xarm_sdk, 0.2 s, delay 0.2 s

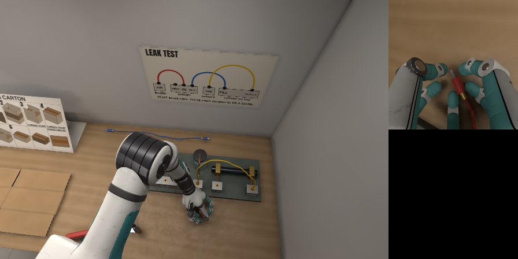R 438 -160 26, -31 -55 -78, 39 67 -63, 38, tips 0 -26 147, 26 -8 147, 16 22 146, -16 22 146, -26 -9 146. Base. Camera 235 -199 1069, 49 19 -85, 37 -93 0
arm.set_servo_cartesian([438.1, -159.9, 26.4, -141.0, 0.1, 150.0])
arm.set_gripper_position(202)
arm.move_thumb(0.0, -26.3, 146.6)
arm.move_index(25.7, -8.3, 146.7)
arm.move_middle(16.4, 21.6, 146.2)
arm.move_ring(-16.0, 21.7, 146.1)
arm.move_little(-25.8, -8.5, 146.3)
base.move(0.0, 0.0, 0.0)

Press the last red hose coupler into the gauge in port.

arm.set_servo_cartesian([439.0, -159.4, 22.7, -140.8, 0.1, 150.2])
arm.set_gripper_position(83)
arm.move_thumb(0.0, -17.7, 142.9)
arm.move_index(12.4, -4.1, 140.8)
arm.move_middle(8.8, 11.7, 141.6)
arm.move_ring(-8.5, 12.0, 141.3)
arm.move_little(-14.0, -4.3, 141.6)
